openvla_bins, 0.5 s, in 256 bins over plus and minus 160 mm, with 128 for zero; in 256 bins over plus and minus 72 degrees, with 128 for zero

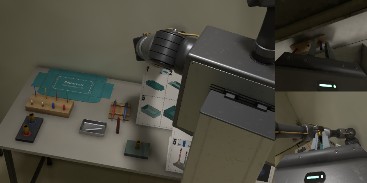R 200 -162 1367, -71 -50 49, 69 -41 59, 10. L 203 -22 1836, -1 69 72, 76 47 -44, 26. Base. Camera 1950, 9 -76 -65

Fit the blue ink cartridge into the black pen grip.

128 128 128 128 128 128 15 129 128 128 128 128 128 38 128 128 128
